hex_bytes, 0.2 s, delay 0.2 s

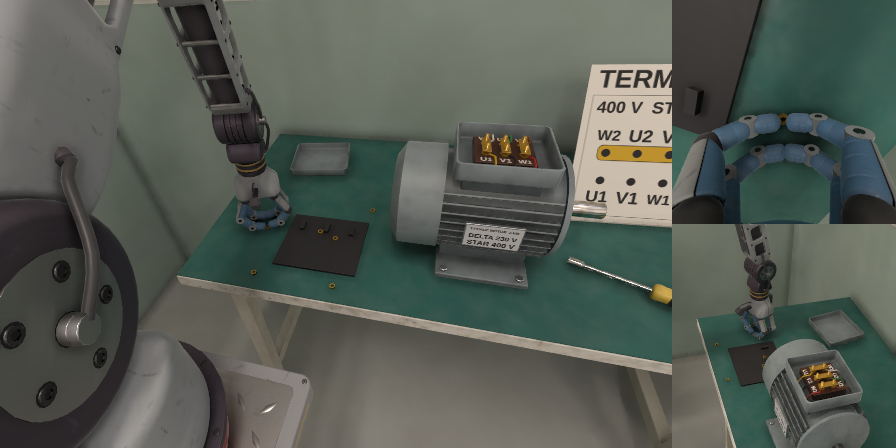R -197 538 595, 0 100 0, -98 0 -18, 5, tips 18 -11 130, 18 10 130, -18 7 129, -18 -6 129. Base. Camera 535, -5 68 73, 100 7 0

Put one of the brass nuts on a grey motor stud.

7FF80079F800800800FFF800800800800800800800800800800800800800800800
